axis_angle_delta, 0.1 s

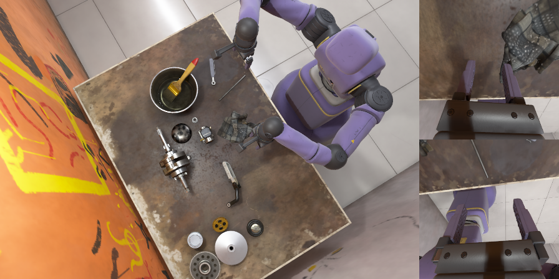R 407 -197 192, 0 0 -100, 0 -100 0, 68. L 498 66 80, 18 -3 -98, -12 -99 1, 39. Camera 729 160 1185, -8 -16 -98, -86 51 -1

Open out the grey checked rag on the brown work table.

right position: 0.0 0.0 0.0; rotation: 0.53 -0.84 0.11 0.1
left position: 3.2 -3.6 -0.4; rotation: -0.21 -0.87 -0.44 5.7; gripper: 3.4
